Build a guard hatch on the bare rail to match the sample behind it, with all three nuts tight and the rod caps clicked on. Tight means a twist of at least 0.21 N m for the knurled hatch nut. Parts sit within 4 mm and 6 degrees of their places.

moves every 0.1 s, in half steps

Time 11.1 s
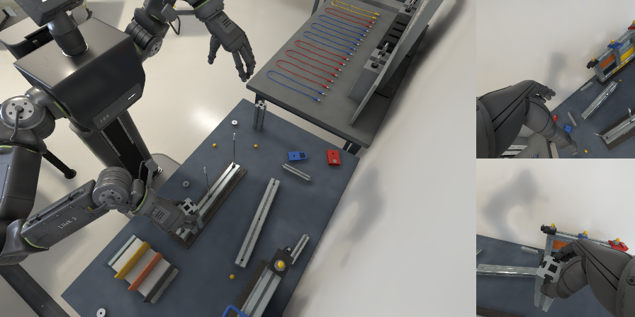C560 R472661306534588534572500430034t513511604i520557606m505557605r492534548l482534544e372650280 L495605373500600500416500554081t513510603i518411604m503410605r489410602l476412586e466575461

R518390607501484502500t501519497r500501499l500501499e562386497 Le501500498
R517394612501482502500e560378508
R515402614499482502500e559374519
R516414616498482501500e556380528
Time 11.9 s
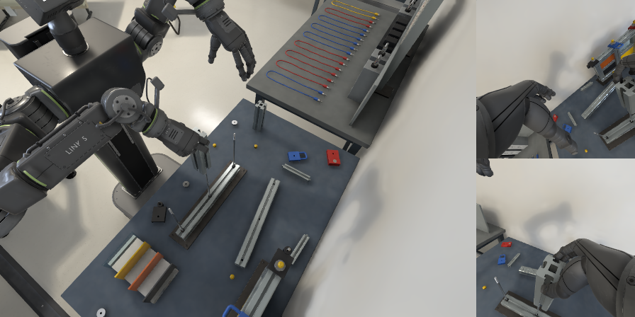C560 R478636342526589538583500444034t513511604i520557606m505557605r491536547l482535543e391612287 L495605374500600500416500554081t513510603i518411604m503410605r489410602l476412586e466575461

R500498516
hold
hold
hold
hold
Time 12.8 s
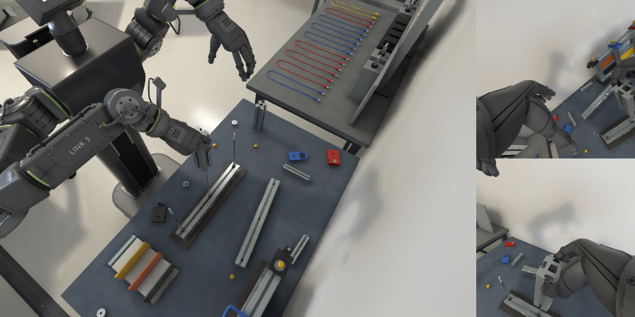C560 R479637343525588541584501446034t513511604i520557606m505557605r491536547l482535543e392612288 L495605374500600500416500554081t513510603i518411604m503410605r489410602l476412586e466575461

R501508496
R498512501500498500500
R499516502
R499520502
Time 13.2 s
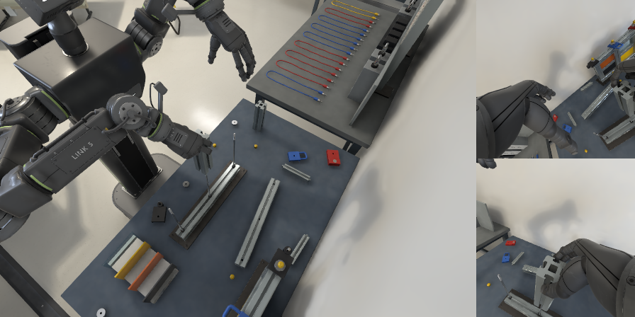C560 R479639342524588541585502447034t513511604i520557606m505557605r491536547l482535543e392613287 L495605374500600500416500554081t513510603i518411604m503410605r489410602l476412586e466575461

R498522501
R496516501
hold
hold
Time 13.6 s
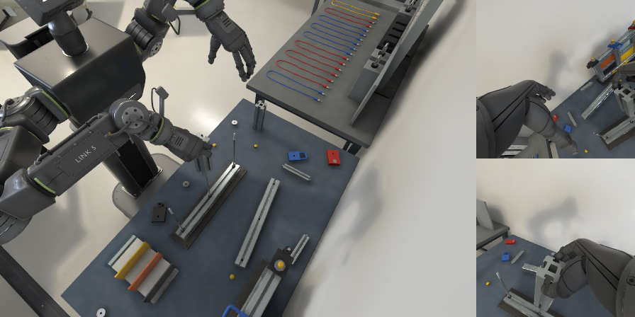C560 R479642342524588541585502447034t513511604i520557606m505557605r491536547l482535543e392615286 L495605373500600500416500554081t513510603i518411604m503410605r489410602l476412586e466575461

Rm500489495
hold
hold
R498518501
R498542501
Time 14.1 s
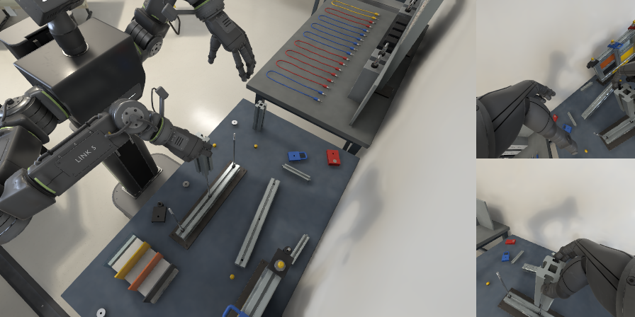C560 R479643342524588541585502447033t513511604i520557606m505557605r491536547l482535543e392616286 L495605374500600500416500554081t513510603i518411604m503410605r489410602l476412586e466575461

R498568501
R498588501e502540491
R498602501e504548493
R498612501e507556494
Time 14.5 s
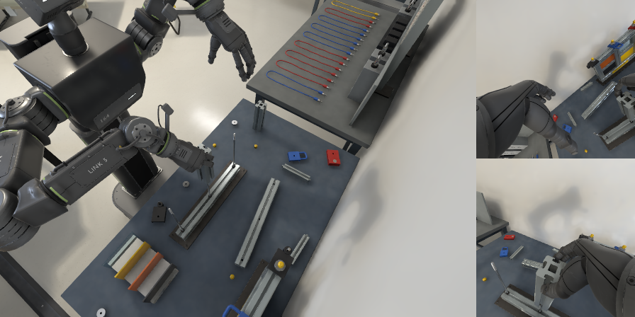C560 R479658342524588541585502447034t513511604i520557606m505557605r491536547l482535543e392623285 L495605374500600500416500554081t513510603i518411604m503410605r489410602l476412586e466575461

R496618501e507560496
R496618501
R496612501
R496600501
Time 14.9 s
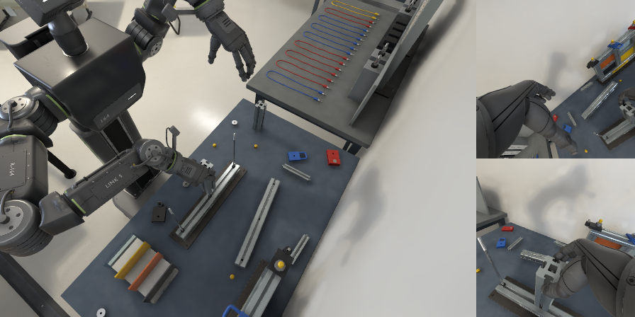C560 R479677342524588541585502447034t513511604i520557606m505557605r491536547l482535543e394634284 L495605374500600500416500554081t513510603i518411604m503410605r489410602l476412586e466575461

R496582501
R496562501
R498540501
R498526501e505512505
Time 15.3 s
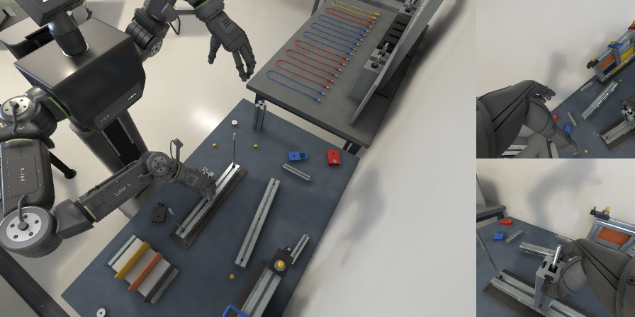C560 R479692342524588541585502447034t513511604i520557606m505557605r491536547l482535543e394642285 L495605373500600500416500554081t513510603i518411604m503410605r489410602l476412586e466575461

R498520501e502506501
R498518501
R498518501
R499520502
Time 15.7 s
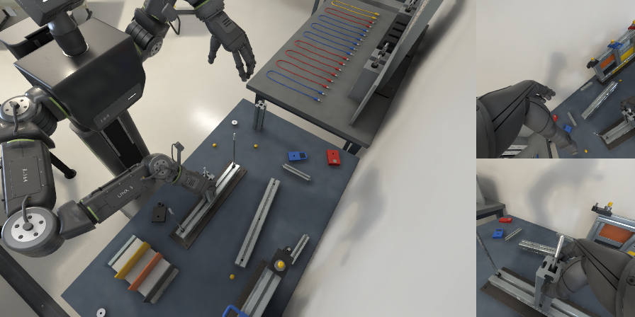C560 R479696342524588541585502447034t513511604i520557606m505557605r491536547l482535543e394644285 L495605374500600500416500554081t513510603i518411604m503410605r489410602l476412586e466575461

R497514503
hold
hold
hold
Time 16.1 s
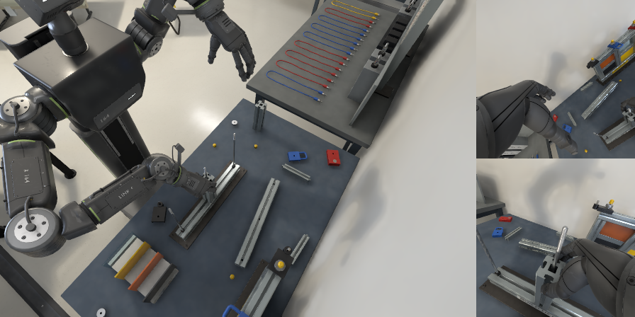C560 R479698342524588541585502447033t513511604i520557606m505557605r491536547l482535543e394645285 L495605374500600500416500554081t513510603i518411604m503410605r489410602l476412586e466575461

hold
Lr500501500
Li501500500m501500500r500517501l501507503
Li502500500r501544490l503531505
Lm502500500r502554465l506551489
Lr502539456l505547465
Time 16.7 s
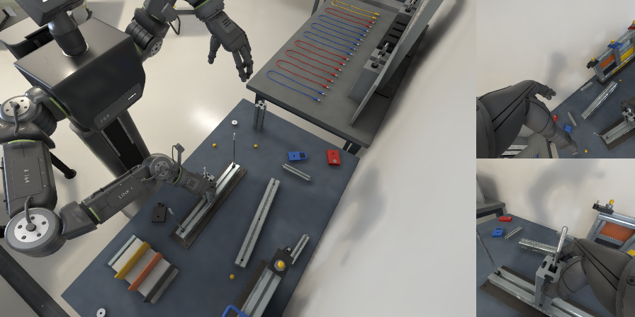C560 R479698342524588541585502447033t513511604i520557606m505557605r491536547l482535543e394645285 L495605374500600500416500554081t513510603i519411604m504410605r490452593l478442591e466575461

Ll504525460
Ll501505474
Ll500500493
R498500501t501514498i499493498m499492496 Lt500498501i500505501m500503500r500499496l500499497
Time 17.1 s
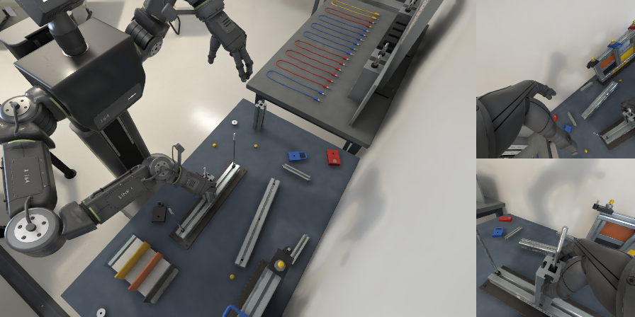C560 R479698342524588541585502447033t513511604i520557606m505557605r491536547l482535543e394645285 L495605374500600500416500554081t513511603i520411604m505410605r492467559l482468552e466575461

Rt500505500i500497500m500497499 Lt500492501i500511501m500508500
Rt500499500i500501500m500501500 Lt500489501i500513501m500512500
Rt500499500i500501500 Lt500488501i500505500m500512500
Rt500499500i500502500m500502500 Lt500495500i500504500m500505500
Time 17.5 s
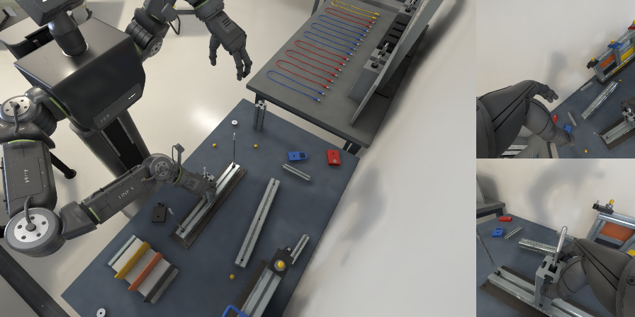C560 R479698342524588541585502447037t513509605i520558606m505558605r491536547l482535543e394645285 L495605374500600500416500554065t513500605i520423606m505422605r492466556l482467550e466575461

Rt500498500i500502500m500502500 Lt500496500m500504500
Rt500495500i500507500m500507500r500499501l500500501 Lt500491500i500506500m500504500r500500499
Rt500491500i500515500m500514500r500498503l501498502 Lt500498500i500501500m500502500r500499500
Rt500491500i500515500m500515500r500499505l500498505 Lt500491500i500504500m500504500r500500499
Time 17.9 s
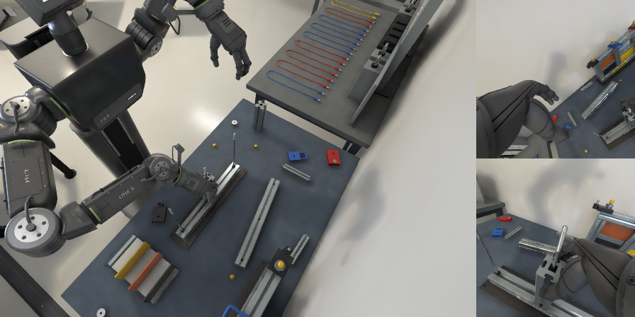C560 R479698342524588541585502447049t513505605i520566606m505565605r491535548l482534544e394645285 L495605374500600500416500554054t513493605i520427605m505426605r492466555l482467550e466575461

Rt500496500i500511499l500499503 Lt500503500i500498500m500499500r500500501
Rt500501500i500504499r500500502l500500502
Rr500500502l501500501
R498496501 L499502504
